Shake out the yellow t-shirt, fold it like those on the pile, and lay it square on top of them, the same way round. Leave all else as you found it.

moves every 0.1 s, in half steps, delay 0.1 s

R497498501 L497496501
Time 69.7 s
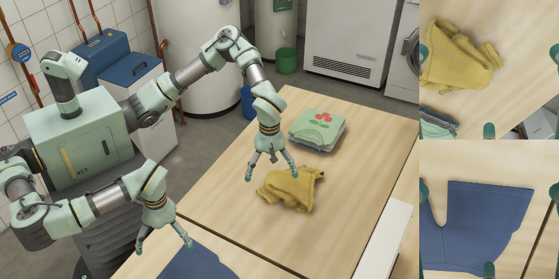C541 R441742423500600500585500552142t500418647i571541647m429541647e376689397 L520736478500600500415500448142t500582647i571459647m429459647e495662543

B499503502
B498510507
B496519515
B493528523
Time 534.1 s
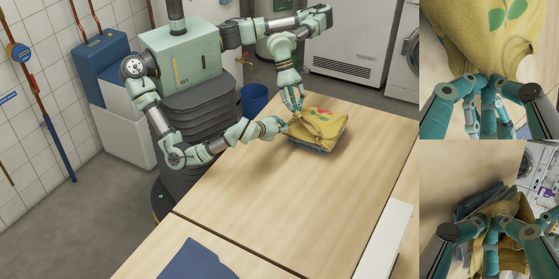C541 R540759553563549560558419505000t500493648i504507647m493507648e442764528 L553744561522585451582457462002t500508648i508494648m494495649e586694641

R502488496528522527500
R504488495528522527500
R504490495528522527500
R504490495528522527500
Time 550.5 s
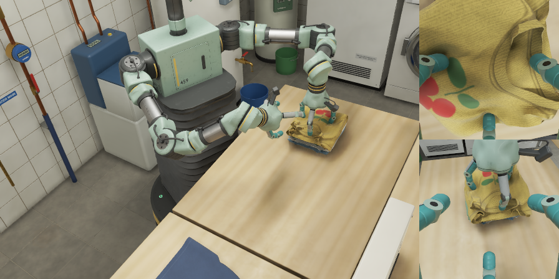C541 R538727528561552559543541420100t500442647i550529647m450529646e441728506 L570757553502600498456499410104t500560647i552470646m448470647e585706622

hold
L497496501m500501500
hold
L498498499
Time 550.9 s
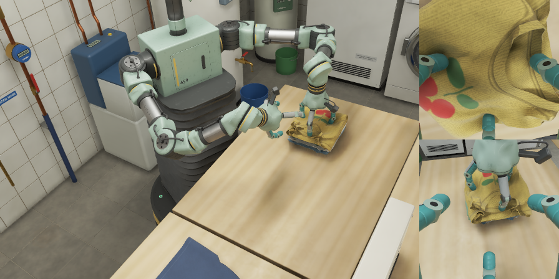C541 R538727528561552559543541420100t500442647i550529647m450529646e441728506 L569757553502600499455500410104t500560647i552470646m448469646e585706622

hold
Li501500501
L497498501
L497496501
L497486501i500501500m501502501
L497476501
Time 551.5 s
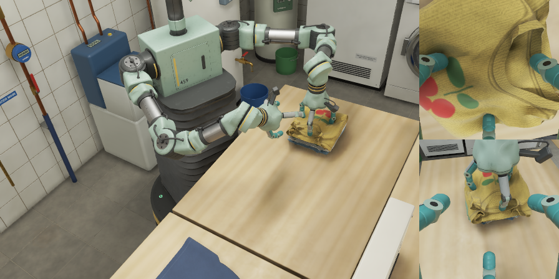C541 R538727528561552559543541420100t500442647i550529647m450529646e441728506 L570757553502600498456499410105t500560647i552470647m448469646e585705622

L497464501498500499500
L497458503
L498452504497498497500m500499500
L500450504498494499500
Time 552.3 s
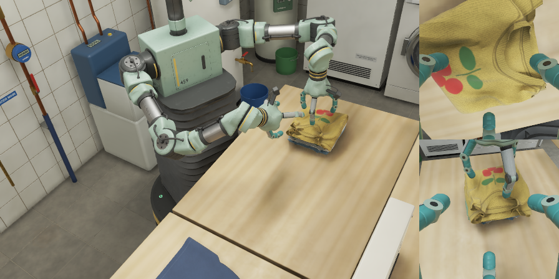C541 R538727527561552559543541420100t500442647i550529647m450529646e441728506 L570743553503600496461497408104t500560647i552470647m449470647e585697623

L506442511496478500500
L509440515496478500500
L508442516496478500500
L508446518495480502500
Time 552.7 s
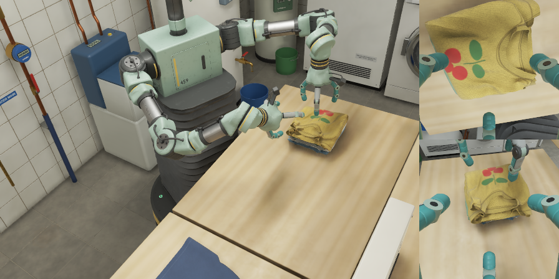C541 R538727527561552559543541420100t500442647i550529647m450529646e441728506 L572733555503600493474494404104t500560647i552470647m449470647e585691626

L510450519496480500500
L510452517496480500500
L511458515496482500500
L510462513496482500500
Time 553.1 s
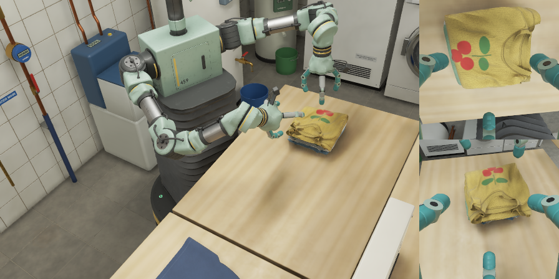C541 R538727528561552559543541420100t500442647i550529647m450529646e441728506 L574725558504599491486491401104t500560647i552470647m449470647e584686630

L509466510496484500500
L507468509496486500500
L507472509497488501500
L507478509498490499500
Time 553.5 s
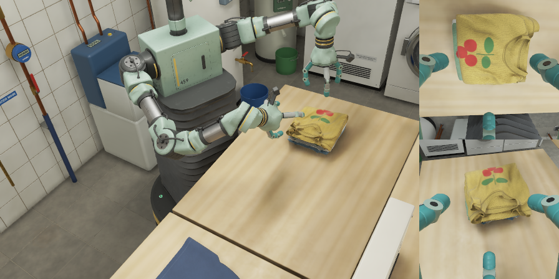C541 R538727528561552559543541420100t500442647i550529647m450529646e441728506 L576719560504599488497488401104t500560647i552470647m449470647e584682633

hold
hold
hold
hold
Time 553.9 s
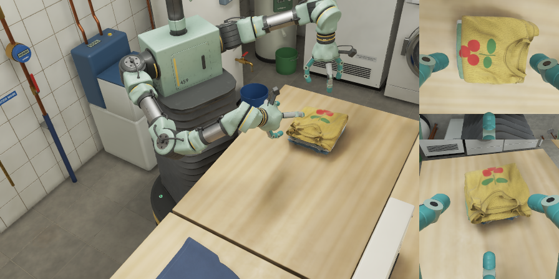C541 R538727528561552559543541420100t500442647i550529647m450529646e441728506 L578716561505599487501487401104t500560647i552470647m449470647e584681634

hold
hold
hold
hold
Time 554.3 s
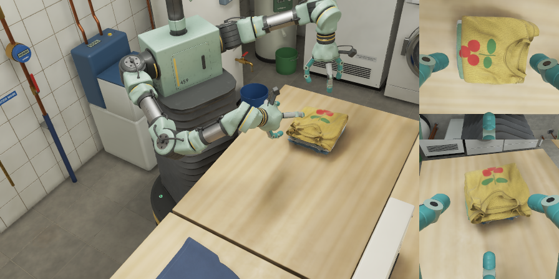C541 R538727528561552559543541420100t500442647i550529647m450529646e441728506 L578716561505599487501487401104t500560647i552470647m449470647e584681634

hold
hold
hold
hold
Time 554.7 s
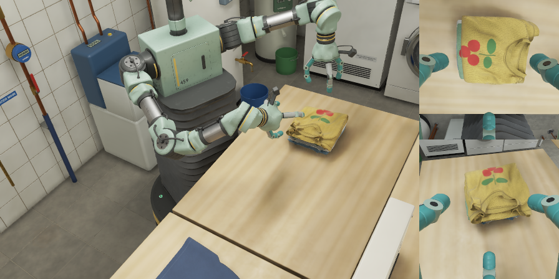C541 R538727528561552559543541420100t500442647i550529647m450529646e441728506 L578716561505599487501487401104t500560647i552470647m449470647e584681634

done
